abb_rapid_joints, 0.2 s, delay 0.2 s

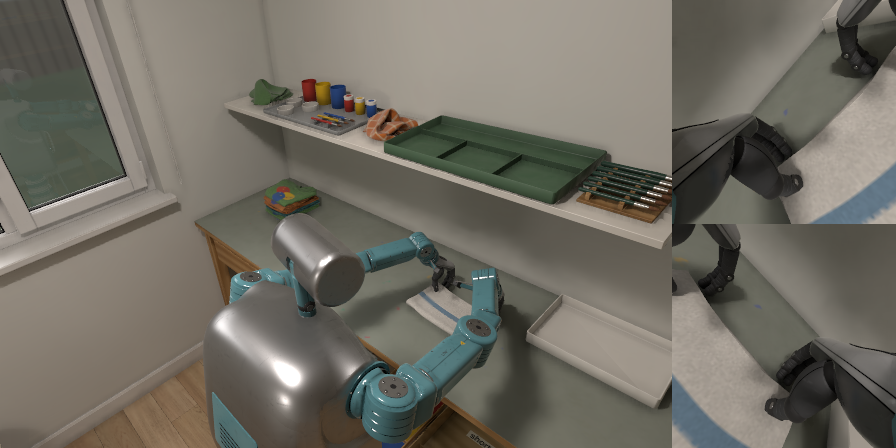R joints 88 2 -81 34 59 -56 33, 721 -82 825, -8 0 -100, 99 8 -8, 32, tips 15 23 124, 21 70 125, 4 70 125. L joints 83 0 -51 26 40 -58 14, 733 111 828, -9 2 -100, -99 15 9, 32, tips 15 -23 124, 21 -70 126, 4 -70 126. Torso joints 232. Base. Camera -303 -621 1875, 54 66 -52, 74 -67 -9
T_ROB_R: MoveAbsJ [87.9,2.5,-80.8,34.1,58.8,-55.5,32.6], vmax, fine, tool0;
T_ROB_R: g_MoveTo 31.7;
T_ROB_R: Set_thumb [15.0,23.5,124.5];
T_ROB_R: Set_index [20.8,70.0,125.5];
T_ROB_R: Set_middle [3.9,70.2,125.4];
T_ROB_L: MoveAbsJ [83.2,-0.5,-51.3,26.2,40.1,-58.2,14.4], vmax, fine, tool0;
T_ROB_L: g_MoveTo 31.8;
T_ROB_L: Set_thumb [14.8,-23.2,124.3];
T_ROB_L: Set_index [21.5,-70.2,125.5];
T_ROB_L: Set_middle [4.2,-69.9,125.6];
Set_torso [232.4];
Set_base [0.0,0.0,0.0];

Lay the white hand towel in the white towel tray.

T_ROB_R: MoveAbsJ [86.8,1.7,-80.7,32.3,58.5,-54.1,31.9], vmax, fine, tool0;
T_ROB_R: g_MoveTo 31.6;
T_ROB_R: Set_thumb [14.8,23.4,124.5];
T_ROB_R: Set_index [20.7,70.7,125.5];
T_ROB_R: Set_middle [3.9,70.8,125.3];
T_ROB_L: MoveAbsJ [83.0,-1.9,-51.0,22.4,40.2,-55.6,13.0], vmax, fine, tool0;
T_ROB_L: g_MoveTo 31.7;
T_ROB_L: Set_thumb [14.7,-23.4,124.3];
T_ROB_L: Set_index [21.4,-70.3,125.5];
T_ROB_L: Set_middle [4.2,-70.4,125.6];
